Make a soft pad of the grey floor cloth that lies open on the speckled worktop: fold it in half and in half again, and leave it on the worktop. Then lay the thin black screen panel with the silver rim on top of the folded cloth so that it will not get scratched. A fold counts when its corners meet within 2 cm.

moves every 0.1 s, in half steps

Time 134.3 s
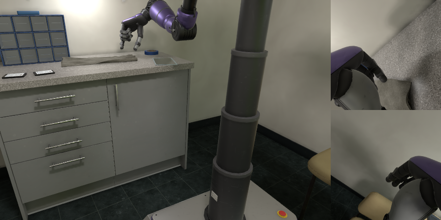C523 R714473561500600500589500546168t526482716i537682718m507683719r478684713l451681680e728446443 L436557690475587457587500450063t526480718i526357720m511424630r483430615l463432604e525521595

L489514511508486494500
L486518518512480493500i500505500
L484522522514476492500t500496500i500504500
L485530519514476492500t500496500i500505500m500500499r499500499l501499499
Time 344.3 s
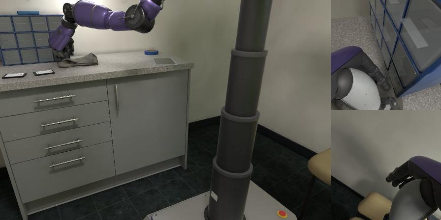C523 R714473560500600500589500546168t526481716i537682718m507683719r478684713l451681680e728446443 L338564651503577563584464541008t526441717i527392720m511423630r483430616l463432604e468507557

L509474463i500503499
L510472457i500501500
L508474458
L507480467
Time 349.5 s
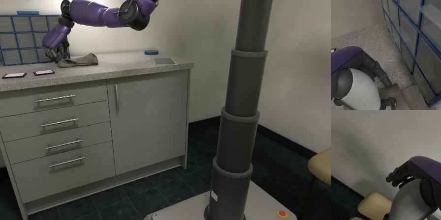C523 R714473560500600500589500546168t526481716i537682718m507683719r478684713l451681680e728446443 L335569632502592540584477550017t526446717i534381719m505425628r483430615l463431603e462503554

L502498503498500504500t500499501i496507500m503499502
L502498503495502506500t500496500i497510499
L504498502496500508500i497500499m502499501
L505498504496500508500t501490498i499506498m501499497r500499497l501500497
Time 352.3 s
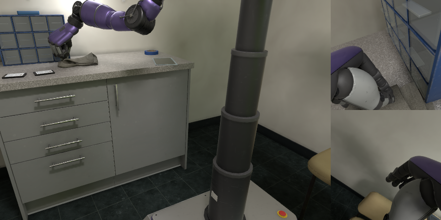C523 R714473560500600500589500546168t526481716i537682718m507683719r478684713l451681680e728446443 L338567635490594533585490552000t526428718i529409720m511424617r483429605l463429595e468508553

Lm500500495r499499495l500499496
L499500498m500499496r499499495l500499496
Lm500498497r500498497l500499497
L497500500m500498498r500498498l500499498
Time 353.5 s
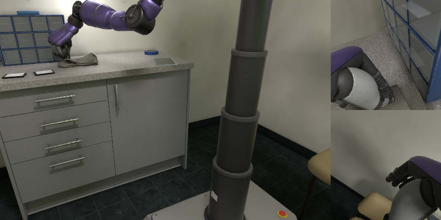C523 R714473560500600500589500546168t526481716i537682718m507683719r478684713l451681680e728446443 L338567635490594533585490552000t526428718i529409720m511421610r482425598l461427589e468508553

hold
hold
hold
hold
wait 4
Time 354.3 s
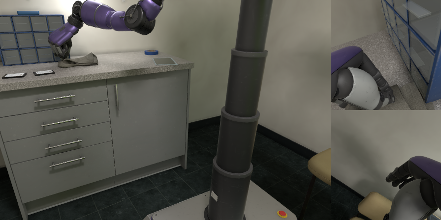C523 R714473560500600500589500546168t526481716i537682718m507683719r478684713l451681680e728446443 L338567635490594533585490552000t526428718i529409720m511421610r482425598l461427589e468508553

hold
hold
hold
hold
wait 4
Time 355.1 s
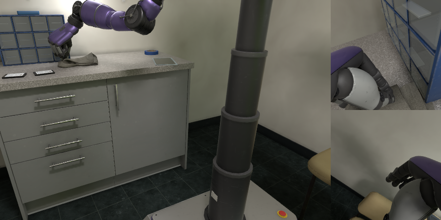C523 R714473560500600500589500546168t526481716i537682718m507683719r478684713l451681680e728446443 L338567635490594533585490552000t526428718i529409720m511421610r482425598l461427589e468508553

hold
hold
hold
hold
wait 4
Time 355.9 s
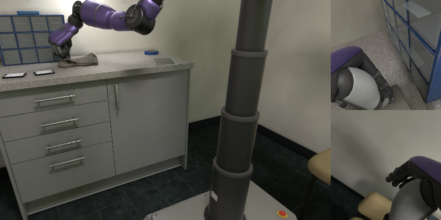C523 R714473560500600500589500546168t526481716i537682718m507683719r478684713l451681680e728446443 L338567635490594533585490552000t526428718i529409720m511421610r482425598l461427589e468508553

hold
hold
hold
hold
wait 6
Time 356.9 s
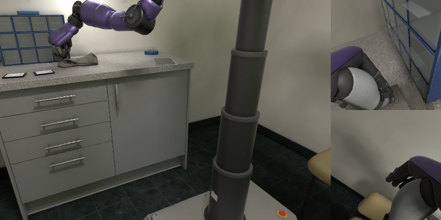C523 R714473560500600500589500546168t526481716i537682718m507683719r478684713l451681680e728446443 L338567635490594533585490552000t526428718i529409720m511421610r482425598l461427589e468508553

hold
hold
hold
hold
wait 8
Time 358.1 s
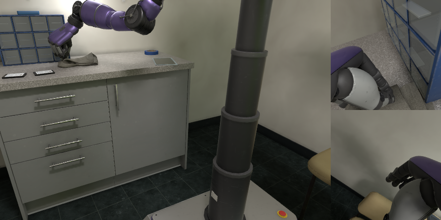C523 R714473560500600500589500546168t526481716i537682718m507683719r478684713l451681680e728446443 L338567635490594533585490552000t526428718i529409720m511421610r482425598l461427589e468508553

hold
hold
hold
hold
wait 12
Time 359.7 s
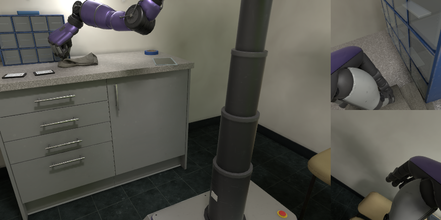C523 R714473560500600500589500546168t526481716i537682718m507683719r478684713l451681680e728446443 L338567635490594533585490552000t526428718i529409720m511421610r482425598l461427589e468508553

hold
hold
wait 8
L499488498t504466486i506534485
L498474497t503484492i502512495m500502505r500501503l501501503
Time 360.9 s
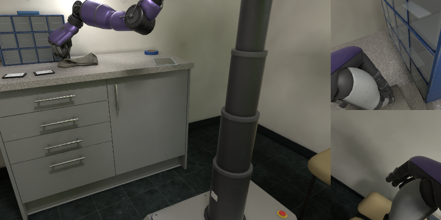C523 R714473560500600500589500546168t526481716i537682718m507683719r478684713l451681680e728446443 L338566635490594533585490552000t526428718i529409720m511421610r482425598l461427589e469508553

L495468494501500494500t501512499i499489499m500502508r500502507l502504509
L490470487501502489500t501517500i496476501m500501513r500504515l502504513
L483478475505502481500t500523501i497475500m500501510l501503510
L476484463509502475500t499517501i498482500m500500505r500502508l501501507
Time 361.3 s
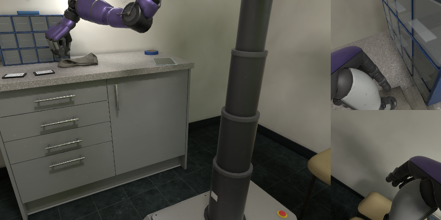C523 R714473560500600500589500546168t526481716i537682718m507683719r478684713l451681680e728446443 L337560632497594535584484552012t527444717i527389720m511423623r482429612l463431601e464505553

L475488461509502473500m500500504r500500504
L476492463507502477500m499500504
L481500472505502486500m499500504
L484512479501500494500m500500503
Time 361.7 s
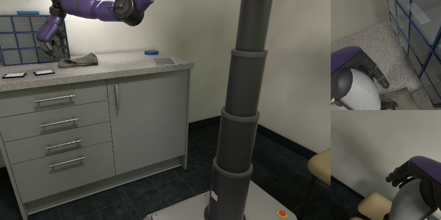C523 R714473560500600500589500546168t526481716i537682718m507683719r478684713l451681680e728446443 L334558626513590541581466549025t526453717i527382719m511424627r482429616l463432604e455497552

L485518484m500500502
L487516487i500501500
L491510492m499500501
L495504496
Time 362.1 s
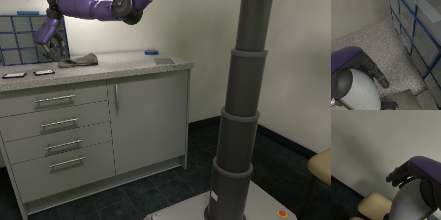C523 R714473560500600500589500546168t526481716i537682718m507683719r478684713l451681680e728446443 L332561623515590541580465549025t526454718i527382719m511424629r482429616l463432605e454496551

Li500501500
hold
Lt500505500i500495500
L501506502497500502500t500514500i500487500
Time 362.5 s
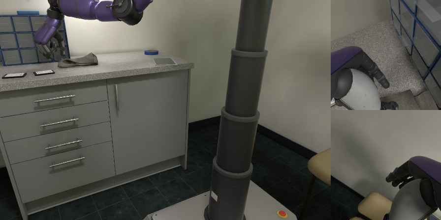C523 R714473560500600500589500546168t526481716i537682718m507683719r478684713l451681680e728446443 L332561623514590541580466549026t526455718i527381719m510424630r482429616l463432605e454497551

L506510505496500505500t500516500i500485500m499500500
L512512509496500505500m499500500
L512510509496500505500
L509508508496500505500
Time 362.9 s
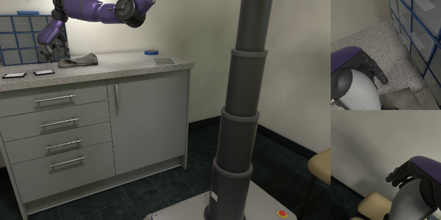C523 R714473560500600500589500546168t526481716i537682718m507683719r478684713l451681680e728446443 L334563624510592538581471550049t526470718i527366720m510424630r482429616l463432605e458500551

L509512508498500504500
L508514507500500503500m501500500
L504512505i499500500
L501512502500500500500
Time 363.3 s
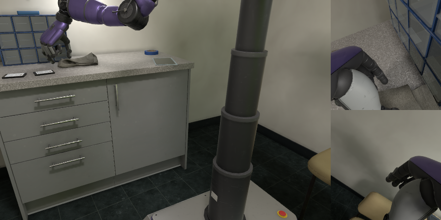C523 R714473560500600500589500546168t526481716i537682718m507683719r478684713l451681680e728446443 L336565626506593537582475551050t526471717i527366720m510424630r482429616l463432605e461502551

L501512502
L501514502
L501512502
L500508500
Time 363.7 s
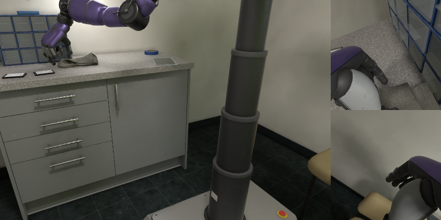C523 R714473560500600500589500546168t526481716i537682718m507683719r478684713l451681680e728446443 L337568626506593536582475551050t526471718i527366719m510424630r482429616l463432605e462503551

hold
hold
hold
L504506499500502497500
L507508499
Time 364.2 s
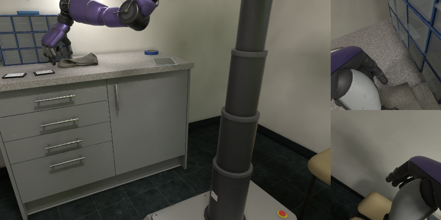C523 R714473560500600500589500546168t526481716i537682718m507683719r478684713l451681680e728446443 L337568626506593536583475551050t526471718i527366719m510424630r482429616l463432605e462503551

L508508501i499501500
L510508503502500496500
L507508502
L504508502t501499500
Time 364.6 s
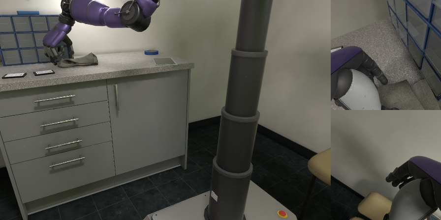C523 R714473560500600500589500546168t526481716i537682718m507683719r478684713l451681680e728446443 L339568626506593536583475550050t526471718i526366719m510424630r482429616l463432605e463504551

L500508500504500492500t500495500i500504500m500500499r500500499l500500499
L496506498507500487500t501490499i501510499m500500495r500500495l500499496
L491504495509500485500t501481497i502518497m501501494l501499495
L489504493509500485500t501480497i502520497m501500494r500500495l502499496
